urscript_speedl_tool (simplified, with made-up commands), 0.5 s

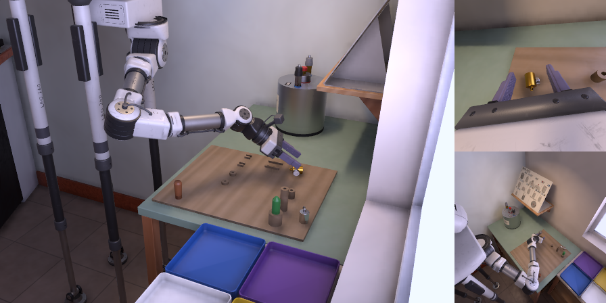R 219 678 1272, 81 57 -11, -13 0 -99, 63. Base. Camera 741, 0 46 89, 100 0 0

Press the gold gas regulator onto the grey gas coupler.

speedl(in_tool([-0.033, -0.004, 0.020, -0.02, 0.00, 0.01]), a=5)
rq_move(108)
set_base([0.000, 0.000, 0.000])
